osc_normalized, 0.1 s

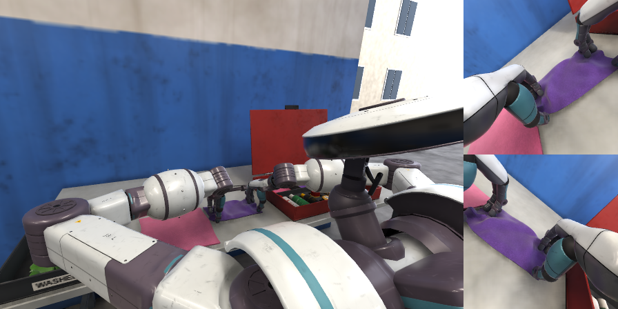R 745 -148 849, 19 0 -98, 97 14 19, 46, tips 21 25 153, 30 91 154, 6 91 154. L 742 49 844, 9 -1 -100, -99 13 -9, 48, tips 21 -24 153, 30 -92 155, 6 -92 155. Base. Camera -59 343 1361, 87 -40 -28, -41 -91 2

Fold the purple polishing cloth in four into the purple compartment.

[0.008, 0.001, 0.001, 0.000, 0.000, 0.000, 0.38, 0.000, 0.000, 0.000, 0.000, 0.000, 0.000, 0.000, 0.000, 0.000, 0.000, 0.000, 0.000, 0.000, 0.000, 0.000, 0.37, 0.000, 0.000, 0.000, 0.000, 0.006, 0.000, 0.000, 0.000, 0.000, 0.000, 0.000, 0.000]
